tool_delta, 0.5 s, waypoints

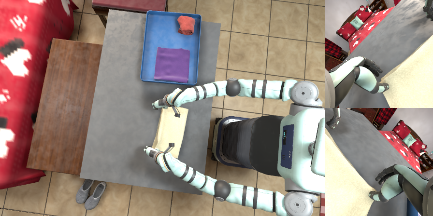R -11 1204 145, 9 99 -9, -100 9 3, 31, tips 13 18 104, 18 61 105, 3 61 105. L -51 1203 -82, 11 99 7, 97 -9 -23, 30, tips 13 -18 105, 18 -61 105, 3 -61 105. Base. Camera 2034, 0 99 12, 100 0 0

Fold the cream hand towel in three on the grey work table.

R499486464494498496500t500500500i500500500m500501500 L484519462511497513499t500500500m500500500 B500500500
